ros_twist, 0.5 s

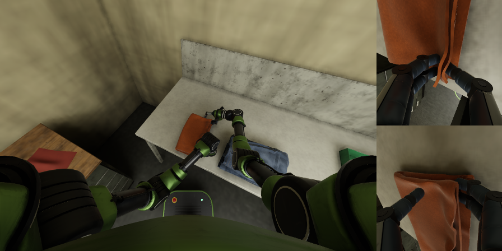R 684 -163 43, 26 48 -84, -34 -77 -54, 46, tips 0 -32 146, 12 31 147, -12 31 147. L 414 -74 46, 25 43 -87, -35 -80 -49, 2, tips 0 13 146, 12 -7 148, -12 -7 148. Base. Head 0 57. Camera 104 -2 862, 54 0 -84, 0 -100 0

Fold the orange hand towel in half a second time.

right_twist: {linear: {x: 0.000, y: 0.000, z: 0.000}, angular: {x: 0.00, y: 0.00, z: 0.00}}
right_gripper: {position: 0.046}
right_thumb: {thumb_x: 0.000, thumb_y: 0.000, thumb_z: 0.000}
right_index: {index_x: 0.000, index_y: 0.002, index_z: 0.000}
right_middle: {middle_x: 0.000, middle_y: 0.000, middle_z: -0.002}
left_twist: {linear: {x: -0.002, y: -0.001, z: -0.008}, angular: {x: 0.02, y: -0.02, z: 0.00}}
left_gripper: {position: 0.000}
left_thumb: {thumb_x: 0.000, thumb_y: 0.000, thumb_z: 0.000}
left_index: {index_x: 0.000, index_y: 0.000, index_z: 0.000}
left_middle: {middle_x: 0.000, middle_y: 0.000, middle_z: 0.000}
cmd_vel: {linear: {x: 0.000, y: 0.000}, angular: {z: 0.000}}
head: {pan: 0.00, tilt: 0.00}
